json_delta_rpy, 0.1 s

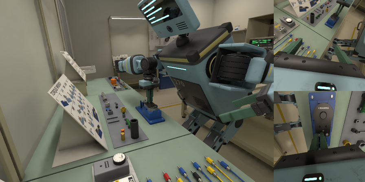R 317 -48 85, 0 -1 -100, 98 19 0, 7. L 274 405 195, 34 -75 -58, -91 -41 0, 110. Base. Camera 631 651 368, -31 -91 -28, -94 34 -6

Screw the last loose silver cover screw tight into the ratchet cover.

{"right": {"position": {"x": -0.5, "y": -0.2, "z": 0.0}, "rotation": {"roll": 0.1, "pitch": 0.2, "yaw": -9.8}, "grip": 0.00}}
